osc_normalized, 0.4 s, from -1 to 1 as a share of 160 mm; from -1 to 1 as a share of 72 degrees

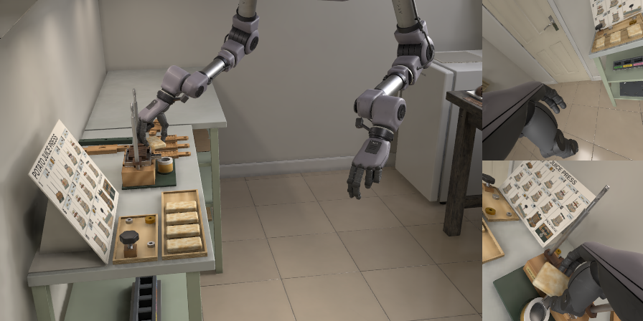R 339 -425 132, 0 0 -100, 92 -40 -1, 43, tips 15 16 124, 23 74 125, 5 74 125, -12 42 56, -28 39 52. L 291 310 132, 0 0 -100, -100 1 0, 60, tips 15 -9 125, 24 -84 125, 5 -84 125, -11 -40 66, -27 -37 60. Base. Camera 1541 867 757, -74 -57 -37, -60 80 -2

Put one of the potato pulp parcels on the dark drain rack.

[0.114, -0.241, 0.000, -0.001, 0.000, -0.205, 0.42, 0.000, 0.000, 0.000, 0.000, 0.000, 0.000, 0.000, 0.000, 0.000, 0.000, 0.000, 0.000, 0.000, 0.000, 0.000, 0.000, 0.000, 0.000, 0.000, 0.000, 0.000, -0.23, 0.000, 0.000, 0.000, 0.000, 0.000, 0.000, 0.000, 0.000, 0.000, 0.000, 0.000, 0.000, 0.000, 0.000, 0.000, 0.000, 0.000, 0.000]
